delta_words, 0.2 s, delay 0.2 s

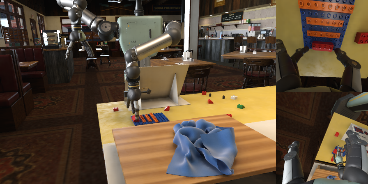R -356 101 1250, 0 100 0, 80 0 60, 126, tips 0 -75 145, 23 74 147, 0 74 147, -23 74 147. L -29 407 1048, 2 100 1, 22 0 -98, 73, tips 0 46 147, 23 -101 131, 0 -45 147, -23 -101 131. Base. Camera 450, -1 26 97, 100 3 0

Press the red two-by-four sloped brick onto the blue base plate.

R right 0 tipaway 0 L right 1 up 7 away 2 tipleft 1 close 1t500499499i500499499m500500500r500499499 B500500500
